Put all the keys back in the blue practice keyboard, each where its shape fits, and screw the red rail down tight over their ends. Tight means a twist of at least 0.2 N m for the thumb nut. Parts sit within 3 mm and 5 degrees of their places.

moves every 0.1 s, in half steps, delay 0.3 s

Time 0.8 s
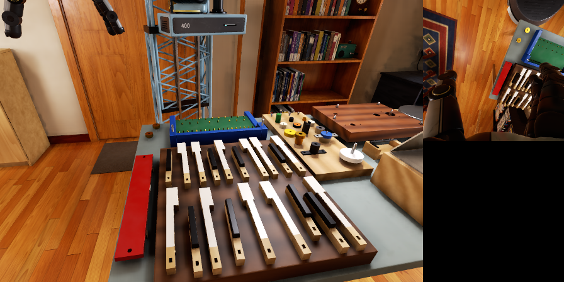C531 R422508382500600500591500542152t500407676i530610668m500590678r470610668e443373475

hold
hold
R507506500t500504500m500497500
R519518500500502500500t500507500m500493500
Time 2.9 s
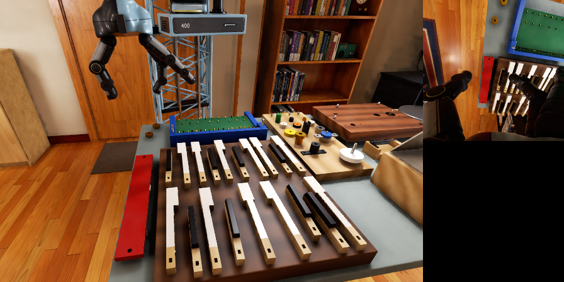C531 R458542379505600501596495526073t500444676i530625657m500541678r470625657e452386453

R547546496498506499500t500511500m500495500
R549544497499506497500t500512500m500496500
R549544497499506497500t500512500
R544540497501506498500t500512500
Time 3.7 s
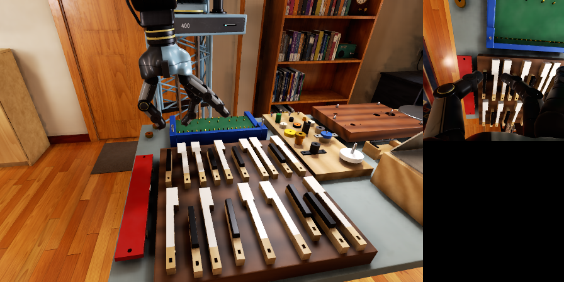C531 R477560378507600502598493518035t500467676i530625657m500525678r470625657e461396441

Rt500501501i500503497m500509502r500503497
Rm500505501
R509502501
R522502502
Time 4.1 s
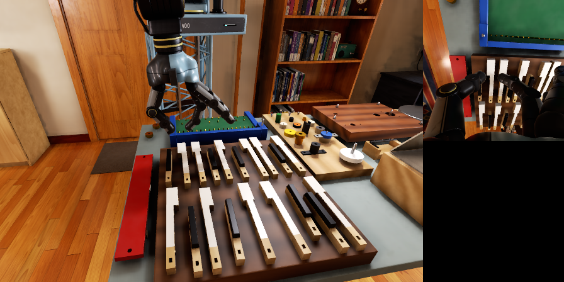C531 R480563377508600502598492517026t500472675i530623658m500521677r470623658e463398439

R546504505
R570506508
R588508509
R595510509
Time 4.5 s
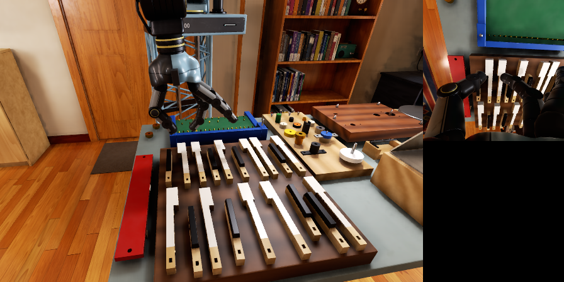C531 R482563378508600502598492517029t500472676i530624657m500525678r470624657e464398439

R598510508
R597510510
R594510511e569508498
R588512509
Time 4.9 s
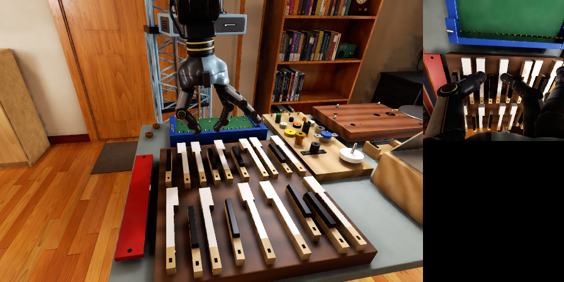C531 R502565379508600502598492517029t500472676i530625656m500525678r470625656e478399437

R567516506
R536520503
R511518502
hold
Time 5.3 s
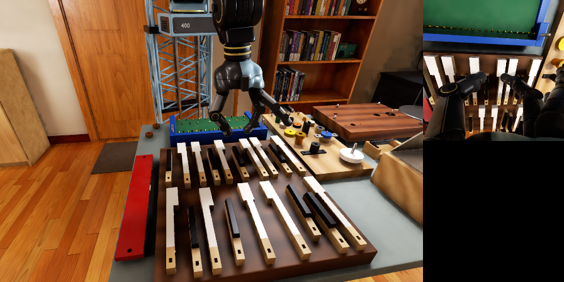C531 R520567381508600502598492517029t500472676i530625656m500525678r470625656e489401437

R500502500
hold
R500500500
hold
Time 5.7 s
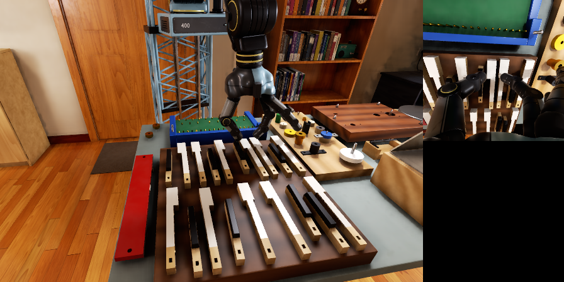C531 R524570382508600502598492517029t500472676i530625656m500525678r470625656e493403436

hold
R496486500
R485474498
R453478492
R420492489
R401500486
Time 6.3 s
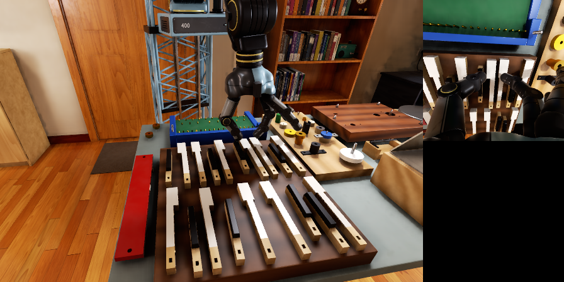C531 R524570382508600502598492517029t500472676i530625656m500525678r470625656e492403436

R396500486
R396500486
R396500486
R400502488
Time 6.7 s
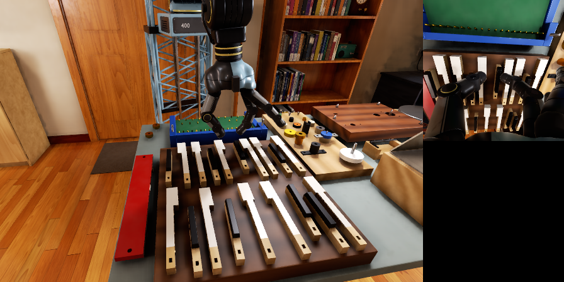C531 R509567380508600501598492517029t500472676i530625656m500525678r470625656e482400437

R409504489
R440512491
R470520496
R491516499
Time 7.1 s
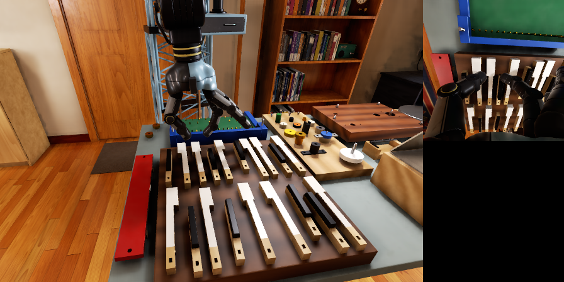C531 R485567376508600502598492517029t500472676i530625656m500525678r470625656e463401436

R497506501
hold
hold
hold
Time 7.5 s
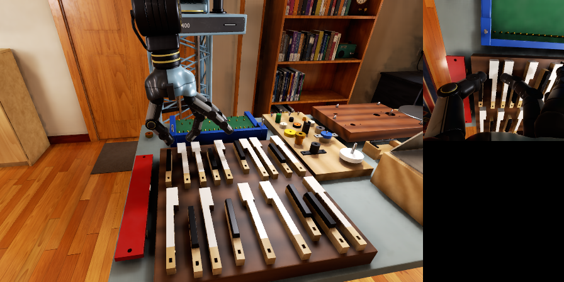C531 R479570375508600502598492517029t500472676i530625656m500525678r470625656e461403435

R500508500
R499516502
R499522502
R499520502
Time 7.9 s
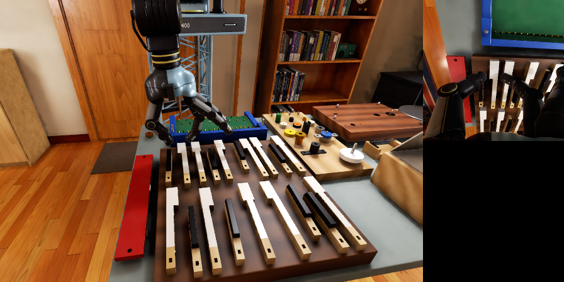C531 R479570375508600501598492517029t500472676i530625656m500525678r470625656e461404435

R499518502
R502514501e509508494
R506508501
R511502502
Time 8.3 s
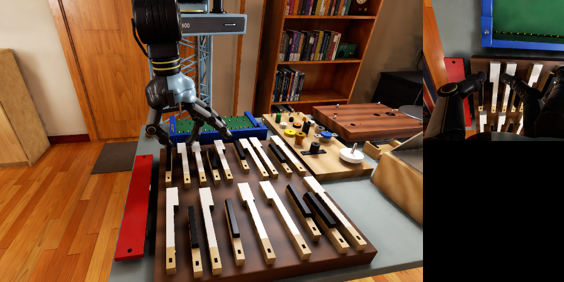C531 R478574376508600502598492517029t500472676i530625656m500525678r470625656e461407432

R512500503
R511500502
R506504501
R497506501
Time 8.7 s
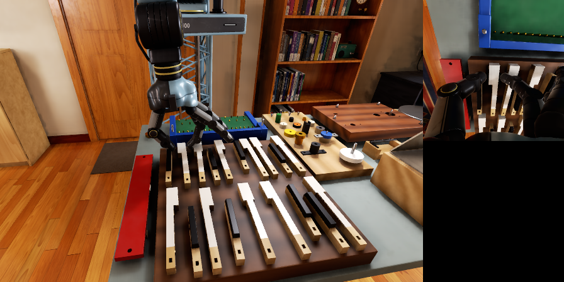C531 R480576376508600502598492517029t500472676i530625656m500525678r470625656e463407432

R496508500
R496506500
hold
hold
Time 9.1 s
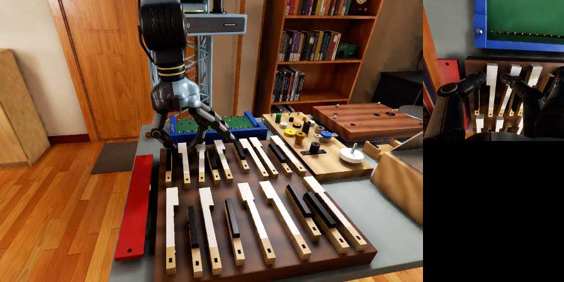C531 R480577376508600502598492517029t500472676i530625656m500525678r470625656e463408431

R500502500
hold
Rt500501501m500499501
Rt500504500m500496500
hold
Rt500505500m500495500
Rt500504500m500495500
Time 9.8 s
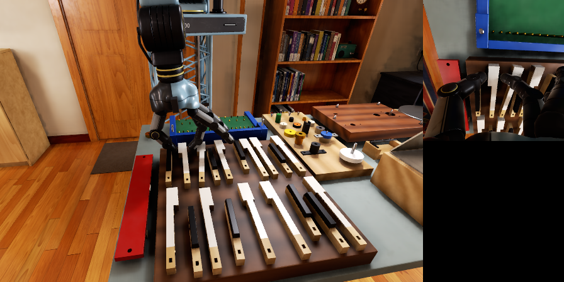C531 R480577376507600501598492517028t500474676i530625656m500525678r470625656e463408431

Rt500504500
Rt500503499i500499502m500494498r500499502
Rt500508497i500496504m500487495r500496504
R502500501t500512495i500493506m500480491r500493506
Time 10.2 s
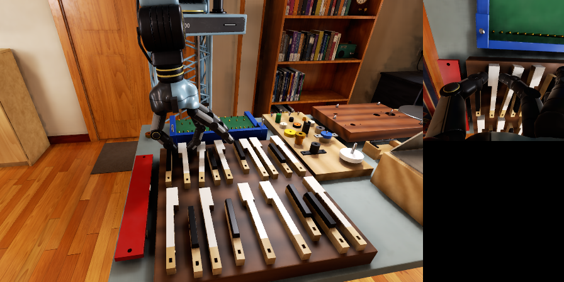C531 R480577376507600501598492517020t500477676i530625656m500520678r470625656e463408431

R502488501t500512495i500493506m500482492r500493506
R500468500t500513495i500492506m500481492r500492506
R501440503i500492506m500481493r500492506
R506424509i500492506r500492506
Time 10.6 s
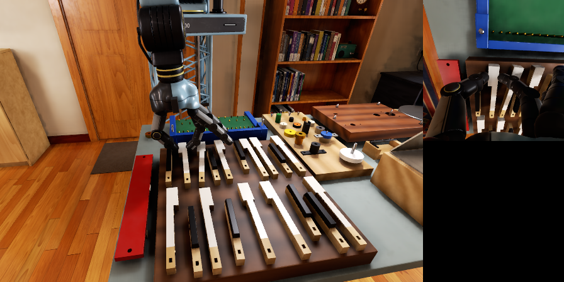C531 R480577376508600502598492517017t500478675i530619662m500519677r470619662e463408432

R526436535i500492505r500492505
R545460560i500492505r500492505
R561482577i500492505r500492505
R565492585i500492504r500492504
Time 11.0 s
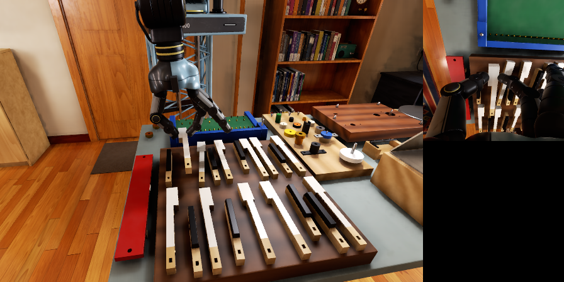C531 R481564378508600501598492517017t500479675i530611668m500519677r470611668e463400437

R568498588503500499500
R566500587
R566500587i500495502r500495502
R566498587502500501500
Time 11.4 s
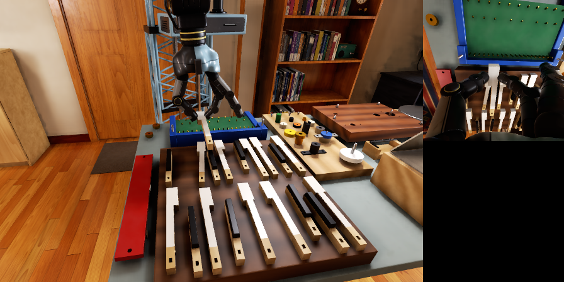C531 R494561394508600501598492517017t500479675i530600674m500519677r470600674e470391445

R566500587
R566500587
R566500587503500499500
R566500587
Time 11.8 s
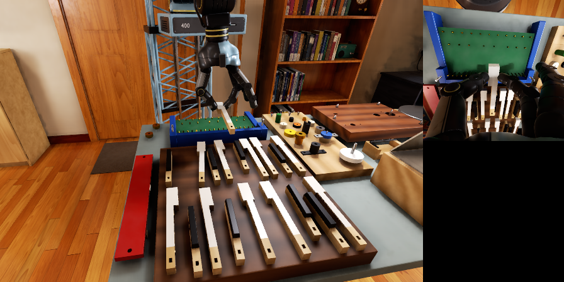C531 R510561415507600502598493517017t500479675i530595676m500519677r470595676e485385452

R561506580
R551512569
R530524542
R511532516
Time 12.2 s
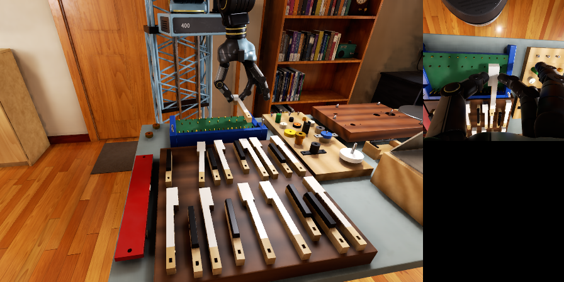C531 R524562434507600502598492517017t500479675i530595676m500519677r470595676e497382457

R502524501
R500510500
hold
hold
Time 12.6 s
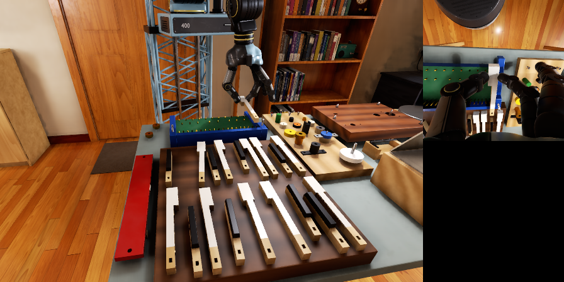C531 R528567439507600503598492517017t500479675i530595676m500519677r470595676e503385456

hold
hold
hold
R502506501499496502500
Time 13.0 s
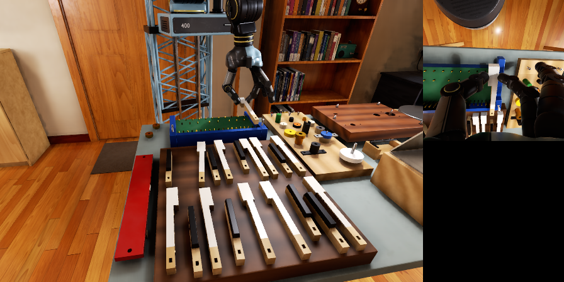C531 R528567439508600503598492517017t500479675i530595676m500519677r470595676e503386455

R505512503499494502500
R505516503
R502514501
R499516502
R499518502
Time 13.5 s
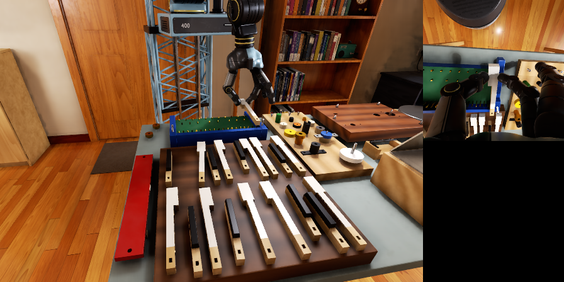C531 R529569440507600503598493519017t500479675i530595676m500519677r470595676e505387455

R500520500
R500520500
R502514501
R503504499500502500500
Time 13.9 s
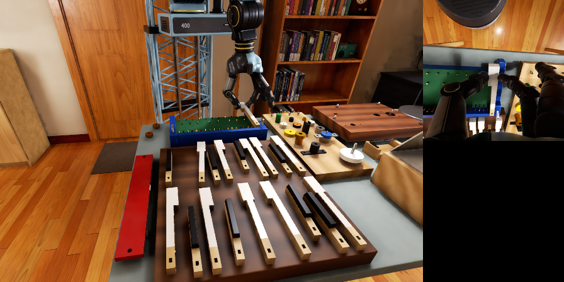C531 R529573440507600503598493519017t500479675i530595676m500519677r470595676e507390452

R502500501
hold
hold
hold
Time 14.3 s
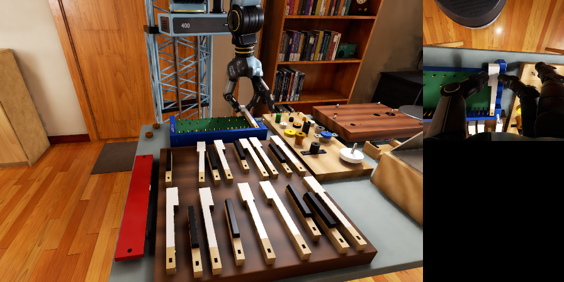C531 R529575440507600503598493518017t500479675i530595676m500519677r470595676e508392450

Rt500506498m500490497
Rt500499500m500499500
Rm500501500
hold
Rt500499500
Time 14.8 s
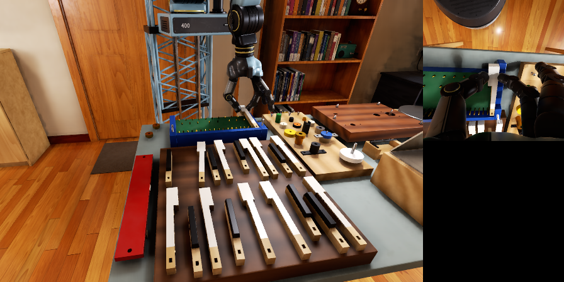C531 R529575440507600503598493518017t500478675i530595676m500519678r470595676e509392450

Rm500500499
Rt500496500m500503500
Rm500504500
Ri500505497r500505497
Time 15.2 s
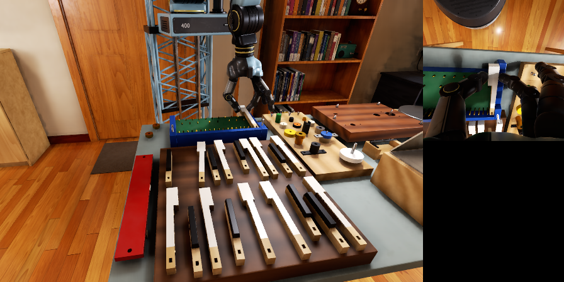C531 R529575440507600503598493518021t500476675i530595676m500521678r470595676e509392450

Rt500499500i500516491r500516491
R500490500i500517491r500517491
R500474500i500520487r500520487
R498462480i500515489r500515489
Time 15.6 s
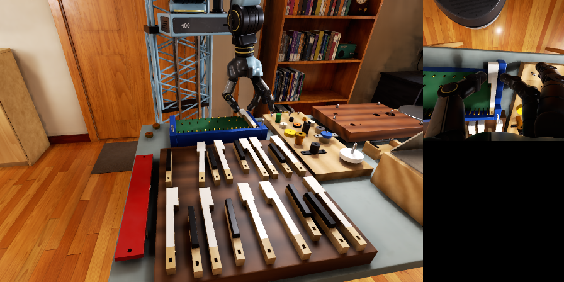C531 R529575440507600503598493518028t500473676i530600673m500524678r470600673e509392450

R495462447i500511492r500511492
R491474415500502500500i500506495r500506495e471492498
R489490395t500499500e475512480
R491498389e473524467
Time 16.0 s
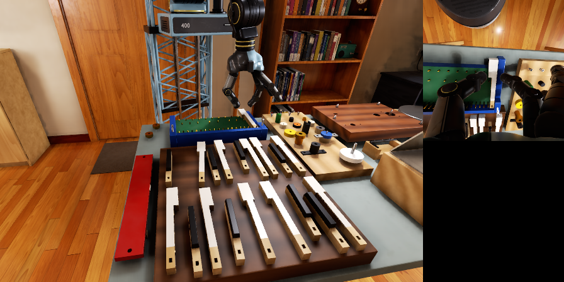C531 R529569437507600503598493518028t500473676i530620661m500525678r470620661e506388453

R487502387500502500500i500503497r500503497
R487500387i500503497r500503497
R489502388i500503497r500503497
R490500386
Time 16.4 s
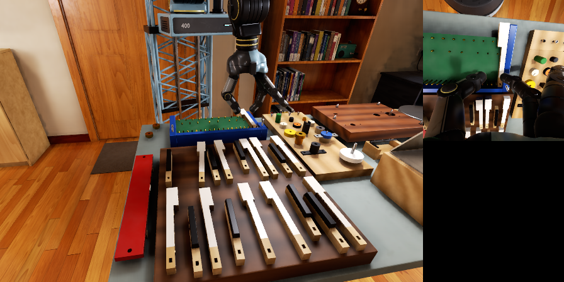C531 R527567415507600503598493517029t500473676i530619662m500525678r470619662e500390450

R489500388498502499500i500507494r500507494
R489500388
R489502388i500507493r500507493
R489502388497502501500i500503497r500503497
